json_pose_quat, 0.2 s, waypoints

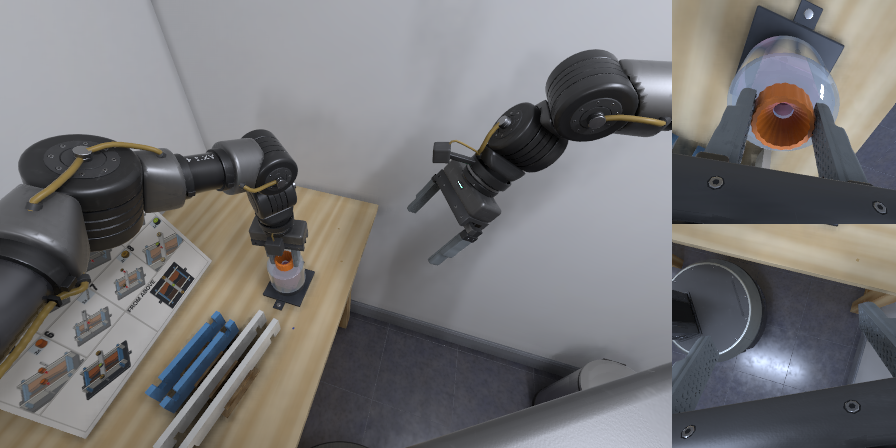R 435 -263 280, 6 50 -87, 99 -11 0, 110. L 560 -10 106, 1 0 -100, -39 -92 0, 43. Base. Head -14 49. Camera 126 -20 709, 64 -16 -75, -25 -97 0
{"right": {"position": [0.435, -0.263, 0.280], "rotation": [0.173, -0.719, -0.645, -0.194], "gripper": 0.110}, "left": {"position": [0.560, -0.010, 0.106], "rotation": [0.002, -0.980, 0.198, -0.003], "gripper": 0.043}, "base": [0.000, 0.000, 0.000], "head": [-0.251, 0.852]}

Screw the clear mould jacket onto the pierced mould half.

{"left": {"position": [0.560, -0.010, 0.105], "gripper": 0.033}, "head": [-0.249, 0.851]}
